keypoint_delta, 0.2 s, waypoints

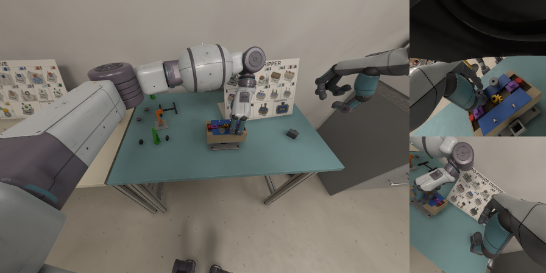R 382 262 348, 0 100 0, -26 0 97, 13, tips 24 34 133, 26 82 135, 9 54 93. L 130 432 400, 1 100 -3, 11 3 99, 14, tips 31 -41 153, 34 -79 155, 8 -71 152. Base. Head 11 51. Camera 562, 0 77 63, 100 0 0

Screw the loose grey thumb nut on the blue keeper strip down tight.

R500500500500499495498499504t500500500i499501500m500500500 L497501499497500488499501515t494486496i499510497m500502499 B500500500
